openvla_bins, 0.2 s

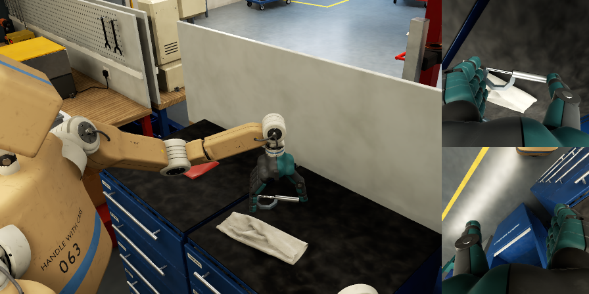R 229 480 780, 7 86 51, 7 -52 85, 156, tips 0 -96 181, 43 93 184, 14 93 184, -14 93 184, -43 93 184. L 190 166 1464, 11 84 53, 99 -6 -12, 144, tips 0 86 182, 43 -84 184, 14 -84 184, -14 -84 184, -43 -84 184. Camera 1001, -7 -85 -52

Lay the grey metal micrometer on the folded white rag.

128 128 128 128 128 128 255 128 128 128 128 128 128 128 128 128 128 128 128 128 128 128 112 142 110 131 150 140 211 128 128 128 128 128 128 128 128 128 128 128 128 128 128 128
